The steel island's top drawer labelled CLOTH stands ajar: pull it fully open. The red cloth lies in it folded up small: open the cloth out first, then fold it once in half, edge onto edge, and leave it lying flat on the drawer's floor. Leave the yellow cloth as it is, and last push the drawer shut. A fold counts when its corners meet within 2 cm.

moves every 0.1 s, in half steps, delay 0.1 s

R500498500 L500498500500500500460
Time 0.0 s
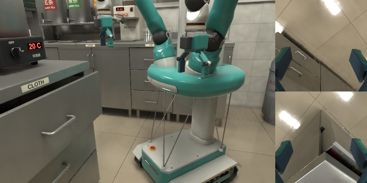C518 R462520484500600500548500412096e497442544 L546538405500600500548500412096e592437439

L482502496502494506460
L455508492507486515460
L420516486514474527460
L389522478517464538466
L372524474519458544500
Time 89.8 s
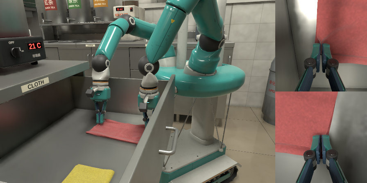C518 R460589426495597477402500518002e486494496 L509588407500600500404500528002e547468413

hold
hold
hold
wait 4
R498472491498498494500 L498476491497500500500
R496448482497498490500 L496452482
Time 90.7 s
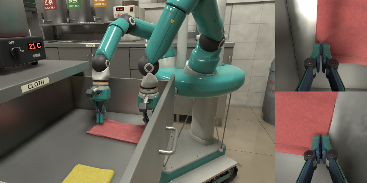C518 R460589426496597477402500518002e486494496 L509588407500600500404500528002e547469413

R491434476494496489500 L493438475497500500500
R492436471493496491500 L492440468
R487440462485498491500 L488442459499500498500
R487444454479500493500 L487444452
R485450456478500497500 L486448450
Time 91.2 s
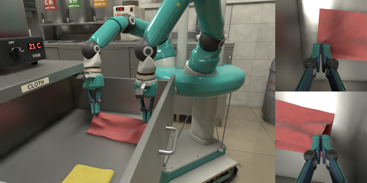C518 R457573417505595468402510515002e486494496 L506573398501600498404501528002e551462416

R488456459480500498500 L488458456
R493474475488500497500 L493474475
R498490491
hold
hold
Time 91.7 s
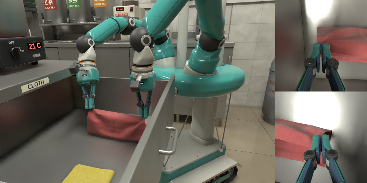C518 R455566410507590458402514514001e486496495 L504566391501600498404502528002e553461416

hold
hold
L502498499
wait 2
L501498502
hold
R502500503 L501500504
R508514519507498505500 L507512522
R511530537515494509500 L512528541501500502500
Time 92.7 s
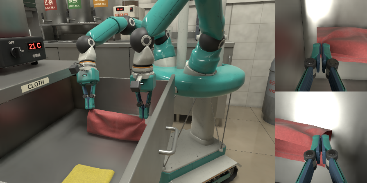C518 R455566411507590458402514514001e486495496 L504566391501600498404501528002e553461416

R515540544519494508500 L515538552504500502500
R515544544519494508500 L514542553504500502500
R515546542519496505500 L513546548
R514546537517498502500 L514546543
R511544530513500500500 L509542534
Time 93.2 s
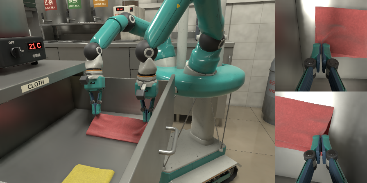C518 R458577421502596472401506511002e486492496 L508577403500600500404500528002e551462416

R507540522510502503500 L507538525
R506534513503504508500 L505534516
R506530508499502508500 L505530509
R502516503498502507500 L501516504
R501504502
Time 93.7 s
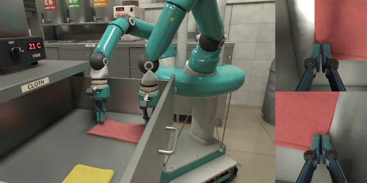C518 R460588426498598478401501513002e486494496 L509588409500600500404500528002e547468414

hold
hold
hold
hold
R500498500500500500518 L503498500500500500518
hold
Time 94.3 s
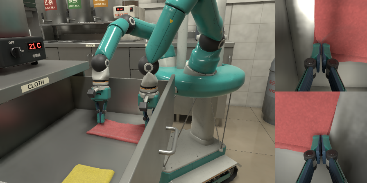C518 R460589426497597478401500513002e486494496 L509588409500600500404500528002e546468414

R501498502
hold
hold
hold
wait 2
R500480500 L500492500
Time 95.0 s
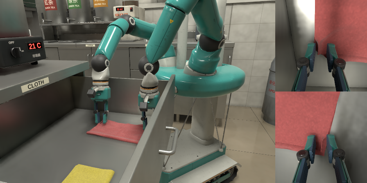C518 R460589426497597478401500513020e486494496 L509588409500600500404500528020e546468414

R500462503 L500486500
R503446508503498498500 L501482502
R506442513508496497500 L502482503
R504446515509494495500 L501482502
R503454513509496495500 L500482500
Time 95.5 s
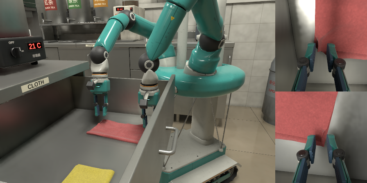C518 R461580428499598480401501512020e487488497 L509586409500600500404500528020e547466415

R503472508
hold
R501498502 L501498502
hold
R503500498497498500500
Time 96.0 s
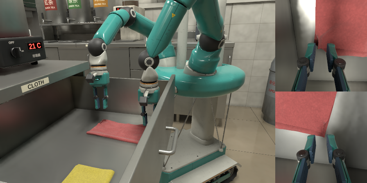C518 R461574429501599484401503510020e487485498 L509584409500600500404500528020e548465415

R519516482484494502500 L501500502
R534534468471488505500 L501504502
R540542463464486506500 L501506502
R537542466464488503500 L501504502
R525536480477492503500 L501506502
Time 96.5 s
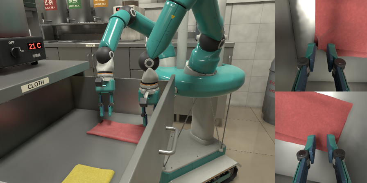C518 R468581423500593464400501502020e487484499 L510585410500600500404500528020e548465415

R513532490 L502508503
R505528496 L501510502
R503528500 L501508502
R500516500 L501504502
hold
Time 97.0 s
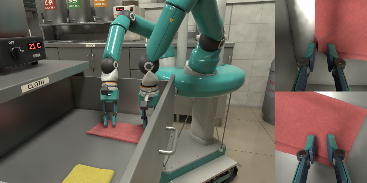C518 R470590421500591458400500499020e486489497 L510588410500600500404500528020e547467414

R501502502
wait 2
L494496502
L487496503
L484496505
L484496505
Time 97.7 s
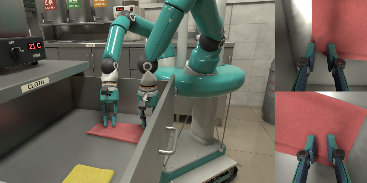C518 R470590421500591458400500499020e486490497 L508587410500600500404500528020e546468415

L484498505
L485502504
L488506504
L492506503
L496504501
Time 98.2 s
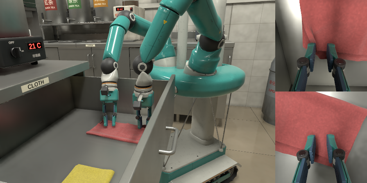C518 R470590421500591458400500499020e486490497 L504589412500600500404500528020e543469416

hold
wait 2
L502500499
L500502500
L500504500
L501502502
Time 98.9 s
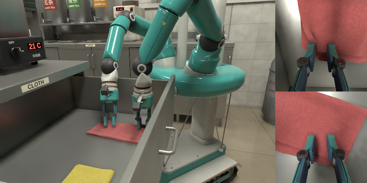C518 R470590421500591458400500499020e486490497 L504590412500600500404500528020e542470415

hold
L500500500
L500500500
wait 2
R501484502 L500482500
R500466503 L501466502
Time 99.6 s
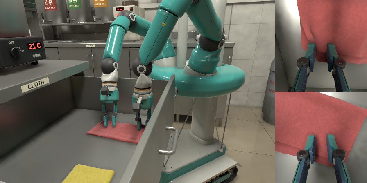C518 R470590421500591458400500499020e486490497 L504590412500600500404500528020e542471415

R492454509507502499500 L506458501
R485452520514504499500 L510460503
R475454530524506499500 L512462503
R469454535530508499500 L515462503
R469458535530508499500 L515466503
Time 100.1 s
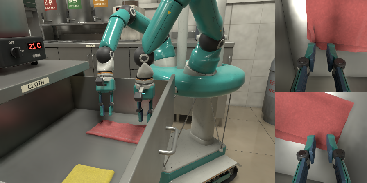C518 R466579426500595470400501503020e487484499 L506580412500600500404500528020e546463418

R475466530524506499500 L514472504
R486480518514504499500
L504494502
hold
R502498499
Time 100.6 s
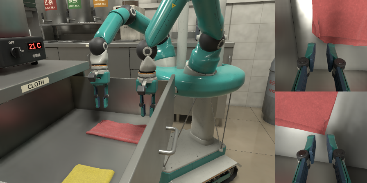C518 R461573431500599484400501507020e487483499 L508576413500600500404500528020e550459420

R500500497500500500495 L502500499500500500503
R498520491496504501500 L504514492
R495542484491508502500 L504530486
R494550482491508502500 L506538485
R492544483491508502500 L506534488
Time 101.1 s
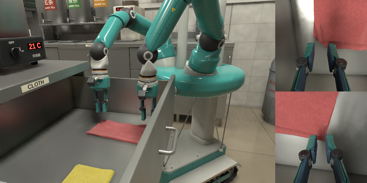C518 R461579428499598481401501510015e487487498 L509580411500600500404500528023e549462418

R495532491 L505526493
R499524498 L503520498
R500520500 L502518499
R502520499 L502514499
R502510499 L501508502
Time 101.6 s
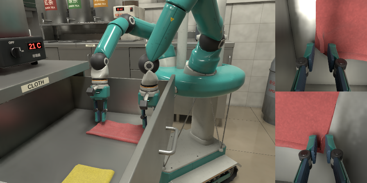C518 R460588426498598478401501513015e486493496 L509587409500600500404500528023e547467414

hold
hold
hold
L499502498
L499506498
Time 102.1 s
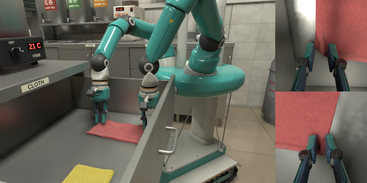C518 R460589426497597478401500513015e486495496 L509588409500600500404500528023e546468414

R498494504 L499508498
R495490509 L499508498
R489490511
R486496511
R485502510
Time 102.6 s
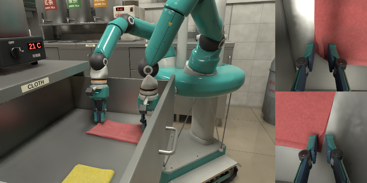C518 R458588428497597478401500513015e485493497 L509590409500600500404500528023e545470413

R486506508
R491508507
R495510504
R498506501
hold
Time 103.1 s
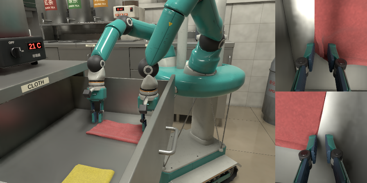C518 R455590430498597478401500513015e483495498 L509590409500600500404500528023e545470413

hold
R500480500 L500478500
R501458502 L500458503
R511440504506496501500 L499446508
R522436508511494501500 L501446514
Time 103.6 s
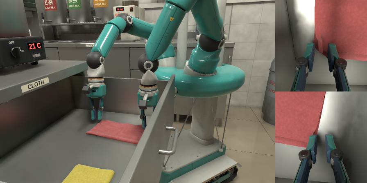C518 R455585430498598478401500513015e483493499 L509585409500600500404500528023e547467415

R526440510513492500500 L500452516
R523448510512492498500 L497460515
R513468507507494499500 L499474511
hold
hold
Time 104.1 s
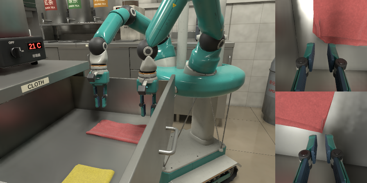C518 R460573432498599487400499507015e487484499 L509575413500600500404500528023e550459419

hold
R504466505501494502540 L499470498500494500477
R507430509501486502540 L499438496500486500500
R513392513502476503540 L499404496500478500500
R516374520504472502540 L502386496500472500500
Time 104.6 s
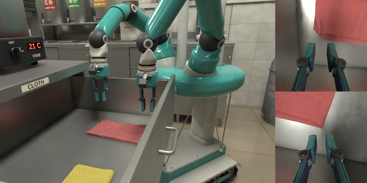C518 R461564433499599487400498500019e488479500 L508567412500600500402500522017e553456421

R521364529502468503536 L501376494500468500500
R526370543502464503500 L505376491501466502500
R533390561502454506500 L522394483502460503500
R539412579500442510500 L543422471507452505500
R547430598499434511500 L563452460509444508500
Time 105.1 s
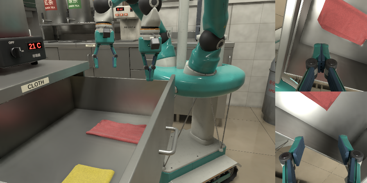C518 R468533444498599488407494465060e495458513 L511538409498600501401498489000e568443431

R551440613499430511500 L578474454511440511500
R553448616499430511500 L584484451510438513500
R553452611499436511500 L583490450510438513500
R541462590499448508500 L572506453510438513500
R530474563499462506500 L559526458513440513500
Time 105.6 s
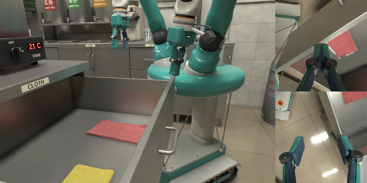C518 R481518473495599484444484419060e505438543 L531533396484599506422492438000e586440434

R515488532501480502500 L536560469516448513500
R506494511 L515584478516456513500
L496588488513464513500
L483574495509474511500
L471548505505486506500
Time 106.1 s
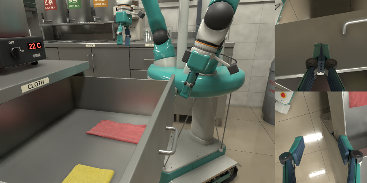C518 R484516479495598483456483412060e509435553 L537551390469595510456495410000e587444426

L465526510
L473508508
L491500505
hold
hold
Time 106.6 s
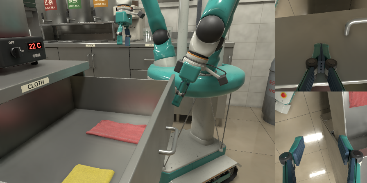C518 R484516479495598483455483412060e509435553 L531556391467594510459495409000e583448421

L484498505
L467498510
L454498513
L446498515501498502500
L426498520504498505500
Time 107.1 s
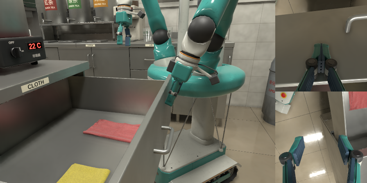C518 R484516479495598483455483412060e509435553 L524556393467594510460495409000e580449420

L409500526505496509500
L392500532505496509500
L384500533505496509500
L382500535506496511500
L384500533506494511500
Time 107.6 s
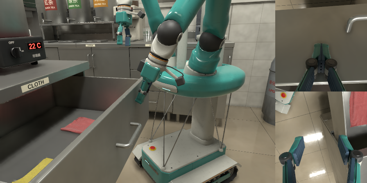C518 R484516479495598483455483412060e509435553 L498557401461591512463497407000e568452419

L386500534506496511500
L384498533505496509500
L384498533505494509500
L384498533504494512500
L385500532504496512500
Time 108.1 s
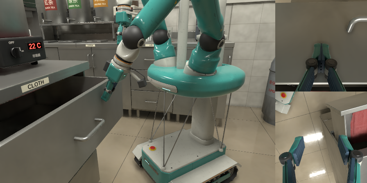C518 R484516479495598483455483412060e509435553 L467557410453587515468498405000e549460420

L388500533506496511500
L392498532505496509500
L403498529505496509500
L423498522
L447498517501498504500
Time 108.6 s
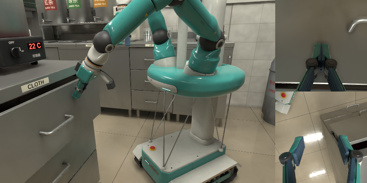C518 R484516479495598483455483412060e509435553 L439558418445582517471500404000e532471424

L463498511
L469498509
L471498508501500502500
L475498507
L485496504
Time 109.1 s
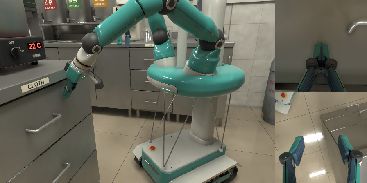C518 R484516479496598483455483412060e509435553 L430558421444581517472500404000e525477428

hold
hold
L514488499498500501540
L537478491498500501540
L563470483500500500540
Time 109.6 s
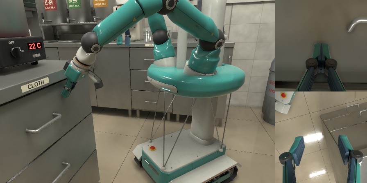C518 R484516479496599483455483412060e509435553 L431557421444581516472500404000e524477428

L577466478501500502540
L581464477500500500540
L578464476500500500536
L565470482
L548478487
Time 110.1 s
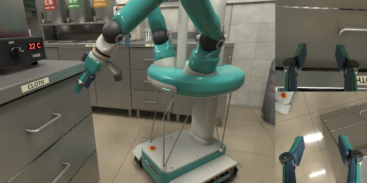C518 R484516479496599483455483412060e509435553 L450548415443580516472499404059e539463424

L526488495500502497500
hold
hold
hold
hold
